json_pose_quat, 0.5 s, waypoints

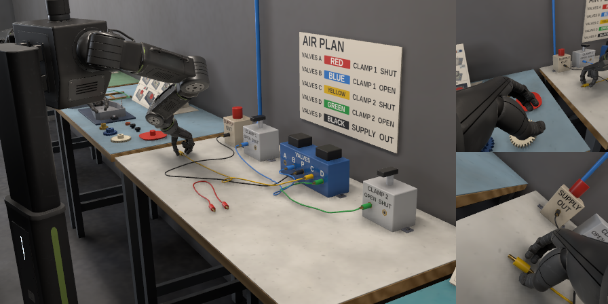R 487 38 16, 4 9 -99, 98 -18 2, 24, tips 12 21 104, 20 58 106, 5 58 106, -9 34 55, -18 33 50. L 362 380 151, 4 -59 -81, -97 17 -17, 24, tips 13 -21 104, 20 -58 105, 6 -58 105, -8 -34 55, -18 -33 50. Base. Camera -743 -1594 688, 63 71 -32, 74 -68 -5
{"right": {"position": [0.487, 0.038, 0.016], "rotation": [0.023, -0.768, -0.638, -0.046], "gripper": 0.024, "thumb": [0.012, 0.021, 0.104], "index": [0.020, 0.058, 0.106], "middle": [0.005, 0.058, 0.106], "ring": [-0.009, 0.034, 0.055], "little": [-0.018, 0.033, 0.050]}, "left": {"position": [0.362, 0.380, 0.151], "rotation": [0.175, 0.592, -0.743, 0.257], "gripper": 0.024, "thumb": [0.013, -0.021, 0.104], "index": [0.020, -0.058, 0.105], "middle": [0.006, -0.058, 0.105], "ring": [-0.008, -0.034, 0.055], "little": [-0.018, -0.033, 0.050]}, "base": [0.000, 0.000, 0.000]}

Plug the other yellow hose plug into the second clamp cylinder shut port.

{"right": {"position": [0.486, 0.038, 0.010], "rotation": [0.023, -0.768, -0.638, -0.047], "gripper": 0.017, "thumb": [0.013, 0.026, 0.104], "index": [0.020, 0.052, 0.106], "middle": [0.005, 0.053, 0.105], "little": [-0.018, 0.033, 0.049]}, "left": {"rotation": [0.175, 0.592, -0.744, 0.257], "little": [-0.018, -0.033, 0.049]}}
